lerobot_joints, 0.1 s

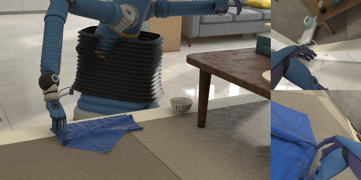R joints 68 115 -100 71 6 18 120, 201 -1158 15, 0 0 -100, 69 -72 0, 69, tips 15 -15 142, 15 102 143, 7 35 76, -9 33 66. L joints 121 22 -58 113 62 -116 76, 703 -28 426, 0 0 -100, -100 0 0, 116, tips 15 27 139, 23 -111 142, 6 -111 142, -10 -112 137. Torso joints 10. Camera 993 -2520 749, -31 90 -32, 94 33 2
{"right_j1.pos": 67.5, "right_j2.pos": 115.1, "right_j3.pos": -100.2, "right_j4.pos": 70.6, "right_j5.pos": 6.4, "right_j6.pos": 18.3, "right_j7.pos": 119.5, "right_grip.pos": 59, "right_thumb_x.pos": 14.9, "right_thumb_y.pos": -15.3, "right_thumb_z.pos": 141.7, "right_index_x.pos": 14.8, "right_index_y.pos": 102.0, "right_index_z.pos": 142.9, "right_middle_x.pos": 6.8, "right_middle_y.pos": 34.7, "right_middle_z.pos": 75.5, "right_ring_x.pos": -8.8, "right_ring_y.pos": 32.6, "right_ring_z.pos": 65.8, "left_j1.pos": 120.7, "left_j2.pos": 21.5, "left_j3.pos": -58.3, "left_j4.pos": 113.5, "left_j5.pos": 62.4, "left_j6.pos": -115.6, "left_j7.pos": 76.0, "left_grip.pos": 100, "left_thumb_x.pos": 15.2, "left_thumb_y.pos": 26.8, "left_thumb_z.pos": 138.8, "left_index_x.pos": 23.0, "left_index_y.pos": -110.9, "left_index_z.pos": 142.2, "left_middle_x.pos": 6.0, "left_middle_y.pos": -110.9, "left_middle_z.pos": 142.1, "left_ring_x.pos": -10.5, "left_ring_y.pos": -111.6, "left_ring_z.pos": 137.4, "t1.pos": 9.7}

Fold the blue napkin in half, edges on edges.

{"right_j1.pos": 66.1, "right_j2.pos": 115.7, "right_j3.pos": -98.9, "right_j4.pos": 70.9, "right_j5.pos": 6.3, "right_j6.pos": 18.8, "right_j7.pos": 120.2, "right_grip.pos": 58, "right_thumb_x.pos": 14.9, "right_thumb_y.pos": -14.6, "right_thumb_z.pos": 141.8, "right_index_x.pos": 14.9, "right_index_y.pos": 102.0, "right_index_z.pos": 143.0, "right_middle_x.pos": 6.9, "right_middle_y.pos": 34.8, "right_middle_z.pos": 76.6, "right_ring_x.pos": -8.8, "right_ring_y.pos": 31.6, "right_ring_z.pos": 67.4, "left_j1.pos": 120.7, "left_j2.pos": 21.6, "left_j3.pos": -58.3, "left_j4.pos": 113.5, "left_j5.pos": 62.4, "left_j6.pos": -115.6, "left_j7.pos": 76.0, "left_grip.pos": 100, "left_thumb_x.pos": 15.2, "left_thumb_y.pos": 26.8, "left_thumb_z.pos": 138.8, "left_index_x.pos": 23.0, "left_index_y.pos": -110.9, "left_index_z.pos": 142.2, "left_middle_x.pos": 6.0, "left_middle_y.pos": -110.9, "left_middle_z.pos": 142.1, "left_ring_x.pos": -10.5, "left_ring_y.pos": -111.6, "left_ring_z.pos": 137.4, "t1.pos": 9.7}
